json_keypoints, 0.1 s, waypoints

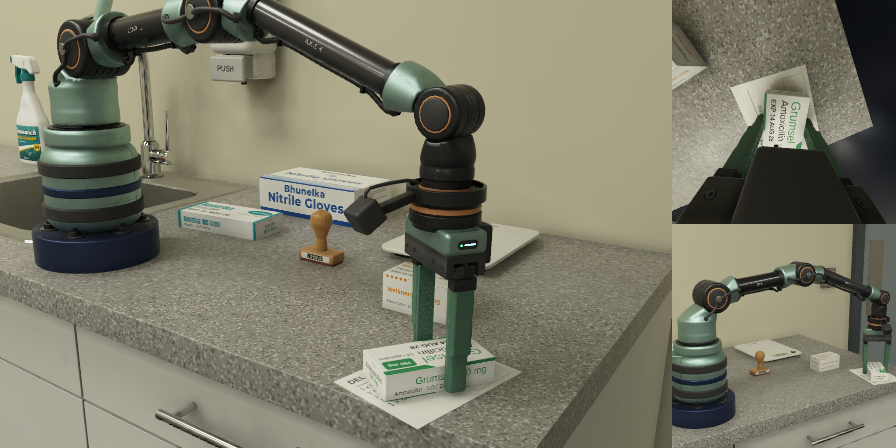R 381 -445 16, 0 0 -100, 19 -98 0, 54. Camera 194 -1002 308, 15 95 -26, 99 -16 0
{"arm": {"points": [381.0, -445.0, 135.5, 373.8, -408.5, 15.6, 387.5, -480.8, 15.4]}}

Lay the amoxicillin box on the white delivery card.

{"arm": {"points": [381.3, -444.8, 135.5, 371.7, -395.5, 15.7, 390.2, -493.3, 15.3]}}
